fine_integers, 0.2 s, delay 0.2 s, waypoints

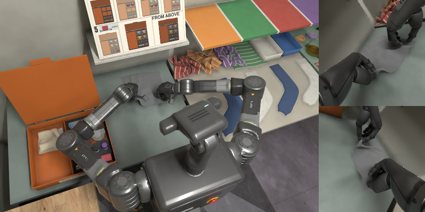R 509 -112 824, 4 3 -100, 82 57 5, 15, tips 15 32 124, 21 61 125, 4 62 125, -13 62 122, -28 64 110. L 546 46 848, 4 -2 -100, -85 53 -4, 1, tips 16 -39 123, 21 -55 125, 4 -56 125, -12 -51 122, -28 -52 109. Base. Camera -114 215 1901, 46 -23 -86, -34 -94 7
50883,-11170,82364,14508,27619,768,1454,1475,3195,12406,2115,6126,12510,395,6172,12532,-1265,6214,12208,-2788,6408,10955,54580,4601,84841,-15077,27325,-580,111,1638,-3915,12324,2137,-5493,12514,420,-5559,12464,-1222,-5070,12176,-2779,-5223,10932,0,0,0

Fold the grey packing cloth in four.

51394,-10797,82730,14497,27618,636,4414,1475,1695,12406,2115,7626,12510,395,7672,12533,-1265,7654,12188,-2774,7842,10959,54556,4606,84849,-15181,27260,-510,0,1643,-4549,12106,2060,-5013,12366,429,-5349,12375,-1222,-5148,12177,-2763,-5285,10930,-61,-5,1
